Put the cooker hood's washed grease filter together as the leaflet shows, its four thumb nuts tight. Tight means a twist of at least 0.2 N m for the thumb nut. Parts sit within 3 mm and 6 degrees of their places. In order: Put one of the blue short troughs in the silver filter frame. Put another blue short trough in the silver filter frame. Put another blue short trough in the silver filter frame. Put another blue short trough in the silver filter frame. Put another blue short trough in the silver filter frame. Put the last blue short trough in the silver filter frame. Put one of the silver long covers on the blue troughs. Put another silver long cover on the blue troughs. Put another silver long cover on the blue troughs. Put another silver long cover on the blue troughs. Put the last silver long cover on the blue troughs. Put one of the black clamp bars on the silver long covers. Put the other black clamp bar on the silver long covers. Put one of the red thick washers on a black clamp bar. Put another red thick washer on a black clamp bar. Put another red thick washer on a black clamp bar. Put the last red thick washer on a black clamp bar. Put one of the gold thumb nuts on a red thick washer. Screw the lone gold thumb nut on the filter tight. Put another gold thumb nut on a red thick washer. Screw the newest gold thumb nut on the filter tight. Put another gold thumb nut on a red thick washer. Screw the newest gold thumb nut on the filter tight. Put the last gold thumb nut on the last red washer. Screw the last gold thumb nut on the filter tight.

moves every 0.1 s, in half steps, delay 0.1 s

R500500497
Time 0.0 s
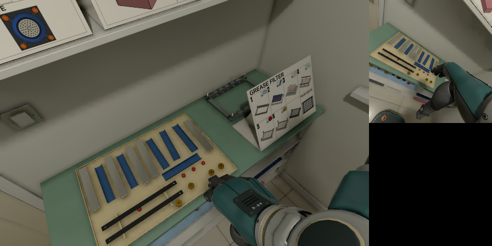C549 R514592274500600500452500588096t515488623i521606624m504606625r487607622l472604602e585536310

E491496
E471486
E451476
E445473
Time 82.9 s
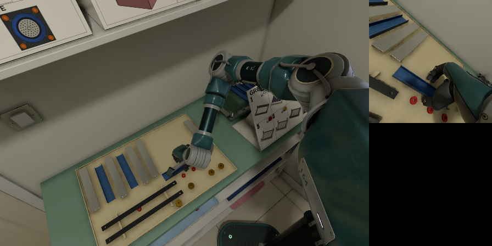C549 R484689356500600500444500583042t515518625i524575625m507576625r490540566l478539559e530597397

R502508496e496500496
hold
R502500498
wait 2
Rt500506500i500495500m500494500
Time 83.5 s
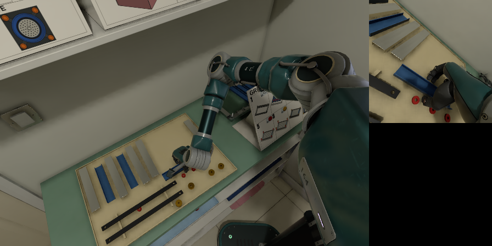C549 R484691355500600500444500583042t515518625i524575625m507576625r490540566l478539559e528597396

Ri500489500m500489500
Rt500506500m500495500
Rt500505500i500495500m500494500
Rt501506499i499501500m500499499
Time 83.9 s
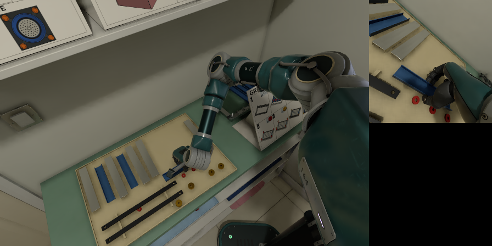C549 R484691355500600500444500583031t515522625i524568626m507569626r490540566l478539559e528597396

Rt501511497i499498499m499496498r500500498l501501498
Rt501516496i499495498m499494497r500500497
Ri499493498l501501497
Ri499492498m500492497r500500497
Rr500500497l500500498
Rm500492498r500500497l500500498
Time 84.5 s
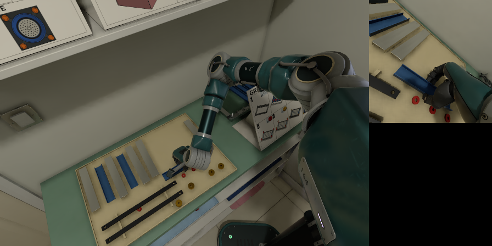C549 R484691355500600500444500583029t515524624i524569625m506569625r490540563l479540556e528597396

hold
Rr500500497l500501498
hold
hold
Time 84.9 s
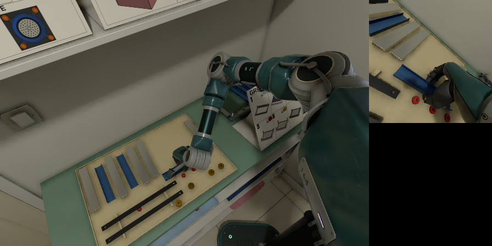C549 R484691355500600500444500583029t515524624i524569625m506568625r490540560l479540554e528597396

R504484500r500501498l500501498
R506468504
R506452516
R509446530500504500500r499501499l500500499
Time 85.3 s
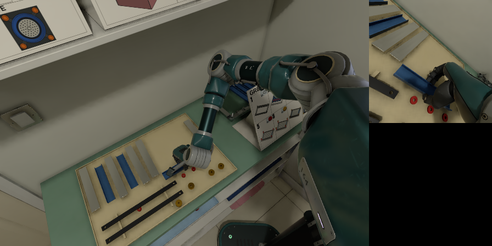C549 R484688356500600500444500583029t515524624i524569625m506568625r491541557l478542552e529595397

R513458538500514500500
R517476540500526500500
R517490542500534500500r500502499
R519496544500534500500
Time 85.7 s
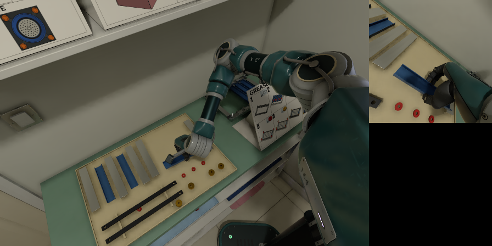C549 R487679363500600500453500588029t515524624i524569625m506568625r490542556l478542551e534589402

R519496546502534500500
R519494546502534500500
R519496546500534500500
R521498544500534500500
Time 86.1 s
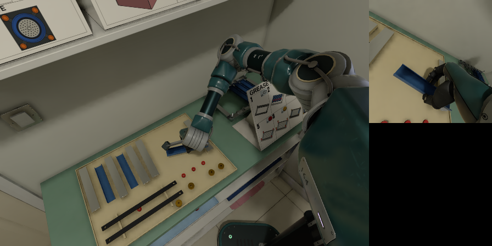C549 R490679373500600501477499597029t515524624i524569625m506568625r490543556l478542551e538587404

R521496544500534500500
R519494546502534500500
R517494546500534500500
R517494546500534500500
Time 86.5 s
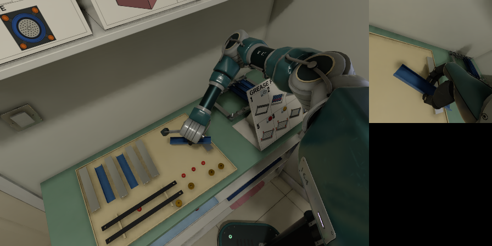C549 R494678383500600500502500600029t515524624i524569625m506568625r490543556l478542551e542584406

R517494546500534500500
R519494546502534500500
R519494544500534500500
R519494542500534500500t500514497
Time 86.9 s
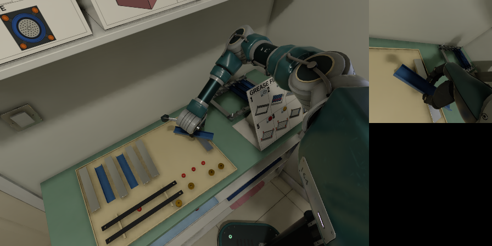C549 R498677394500600500527500596029t515524624i524569625m506568625r490543556l478542551e545582408

R519494542500534500500
R519494542500534500500
R517496544500534500500
R517496544500534498500
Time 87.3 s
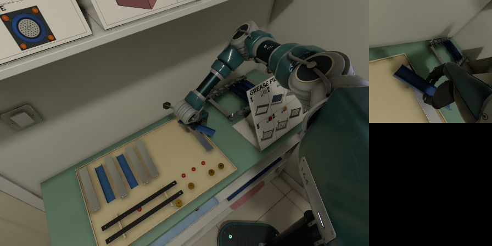C549 R501676403500600500550500586029t514524624i524568625m506568625r490543556l478542551e548579409

R517494544500534500500
R521494544502532500500
R527494545502528500500
R531496547500524500500
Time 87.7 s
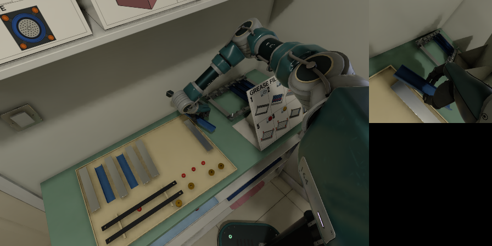C549 R505676413500600500570500571029t514524624i524568625m506568625r490543556l478542551e550577410

R541500553500516500500
R551502557500508500500
R557502557500504500500
R559500557500504500500
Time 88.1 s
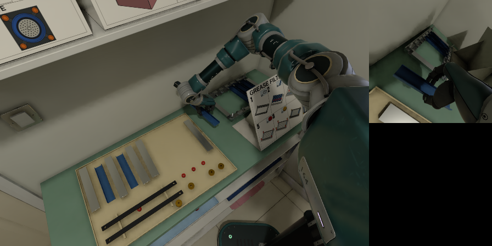C549 R513676424501600500579499562029t514524624i524568625m506568625r490543556l478542551e555574411

R559500557500504500500
R557498557502504500500
R559498557502504500500
R559498557500504500500
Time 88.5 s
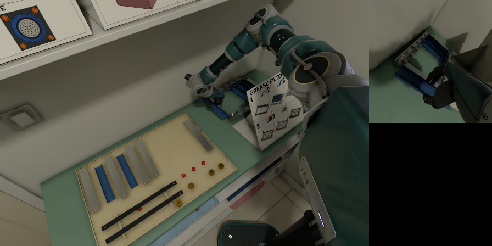C549 R525676437501600500580499559029t514524624i524568625m506568625r490543556l478542551e561569412

R561500557500504500500
R561502551
R563504547
R565504545
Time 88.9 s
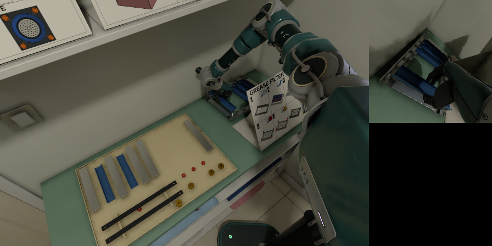C549 R538677449501600500582499557029t514524624i524568625m506568625r490543556l478542551e565565412

R567506544
R569508542
R565520539
R557530533
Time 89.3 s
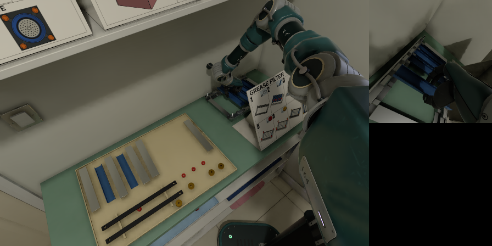C549 R552679459501600500582500558029t514524624i524568625m506568625r490543556l478542551e568563412

R534532519
R516524508
R504512500
hold
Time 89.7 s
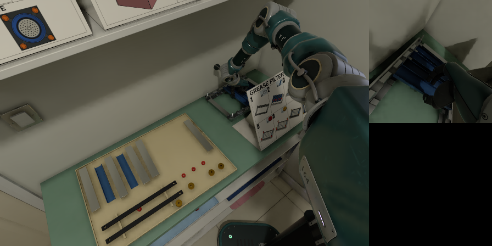C549 R560685464500600500582500558029t514524624i524568625m506568625r490543556l478542551e566567412

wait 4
R500498496
hold
hold
hold
R500500498
R500502498
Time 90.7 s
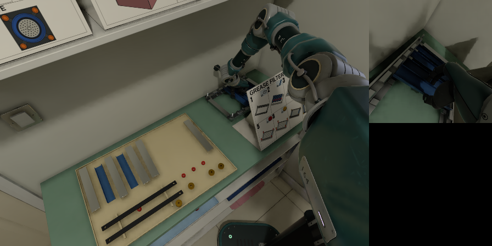C549 R560686464501600500582499558029t514524624i524568625m506568625r490543556l478542551e565568412

R500506498
R502506496
R502504496
hold
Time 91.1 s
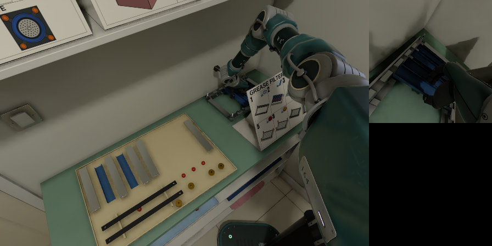C549 R560687464501600500582499558029t514524624i524568625m506568625r490543556l478542551e565569412

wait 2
R500498496
hold
R498498496
R498500496
R500502498
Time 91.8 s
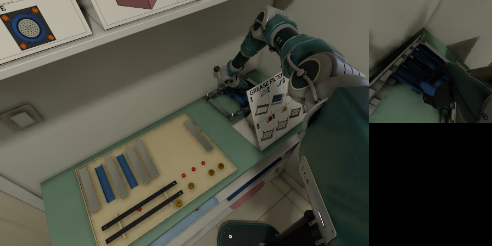C549 R560688464501600500582499558029t514524624i524568625m506568625r490543556l478542551e565569412

R502502498
R502502498
hold
R500502496
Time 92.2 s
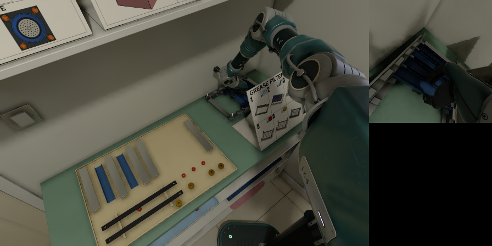C549 R560688464501600500582499558029t514524624i524568625m506568625r490543556l478542551e564570412

R500502496
R502504496
hold
R500498498
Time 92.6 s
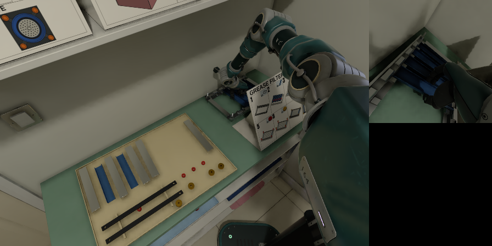C549 R560689464501600500582499558029t514524624i524568625m506568625r490543556l478542551e564571412

R500498496t502515497
hold
hold
hold
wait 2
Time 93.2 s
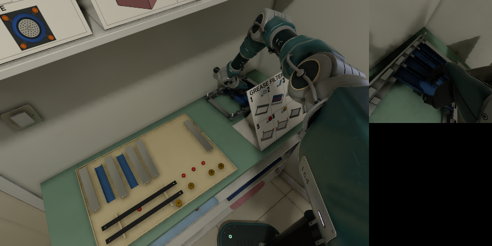C549 R560689464501600500582499558029t514524625i524568625m506568625r490543556l478542551e564571412

R502498498
R500498500
hold
hold
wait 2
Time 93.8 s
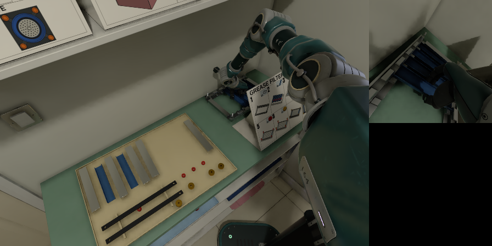C549 R560689465501600500582499558029t514524625i524568625m506568625r490543556l478542551e564571412

R502498496
R502500496
R502500498
R500500498
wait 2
Rt501511497i500495499m500494498
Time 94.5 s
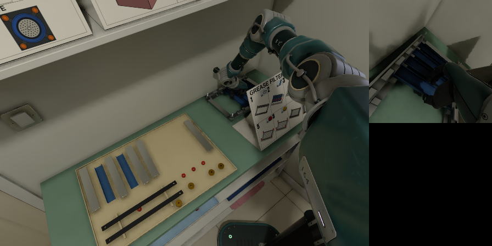C549 R560690465501600500582499558029t514524625i524568625m506568625r490543556l478542551e564571412

Rt500504500i500498500m500498500
Rt500499500i500501500m500501500
Rt500499500i500501500
Rt500499500i500502500m500502500
Rt500498500i500503500m500503500
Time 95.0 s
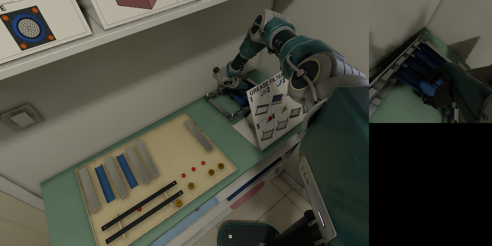C549 R560690465501600500582499558032t514522625i524569625m506569625r490543556l478542551e564571412

Rt500497500i500503500m500504500
R502500498i500503500m500505500
Rt500499500i500503500
Ri500503500m500505501
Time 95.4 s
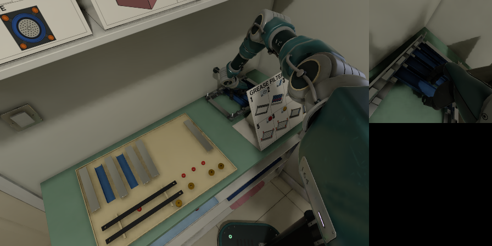C549 R559690465501600500582499557037t514519625i524571625m506571625r490543556l478542551e564571412

Ri500504500
R504498498
hold
R504498498m500505502
Ri500503501
hold
Rm500505501
hold
R506496498
R506490498
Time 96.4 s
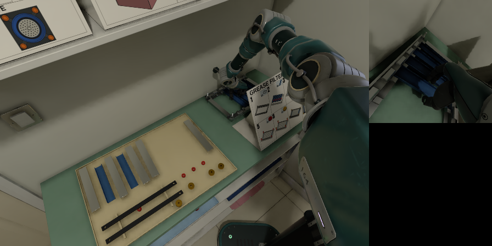C549 R559689464501600500582499558038t514519625i523573625m506572625r490543556l478542551e564571412

R506480498
R506474498
R504474498
R502478498i500499500
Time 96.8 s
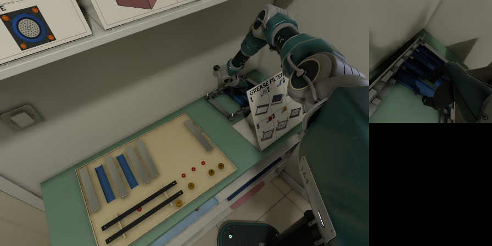C549 R560686464501600500582499557041t514519625i523575626m506575626r490543556l478542551e565568412

R502486498i500498500m500499500r500498502l500499502
Rt501501500m500497499r500499504l500499503
Rr500498507l501498506
hold
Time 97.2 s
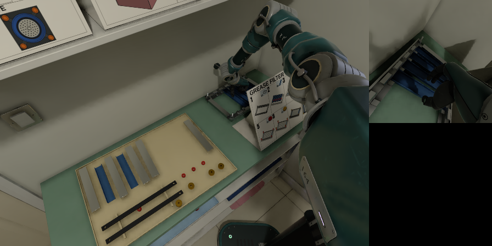C549 R560684465501600500582499557039t514520625i523573626m506575626r490542559l478541553e566566412

R498496496i500501500r500500504l500500503
R492486490r500500502l500500502
R482476480500502502500r500500502l500500502
R463472469l501499502
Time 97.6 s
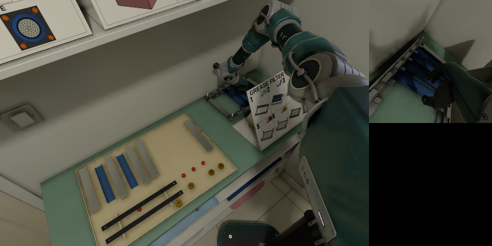C549 R559682464501600500582499557039t515520625i523574626m506574625r490541564l478540558e567565412

R445476455r500500502
R437486447r500499501
R433494442r500499501
R433498440
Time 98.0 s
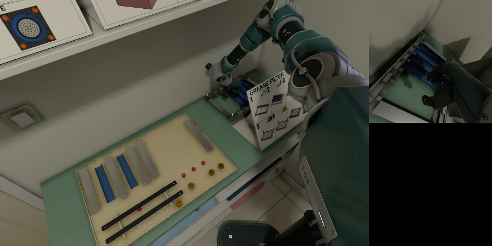C549 R547678454500600500582500557039t515520625i523574626m506574625r490540566l479539559e568562412

R431498440
R431498440
R431498440
R431496440
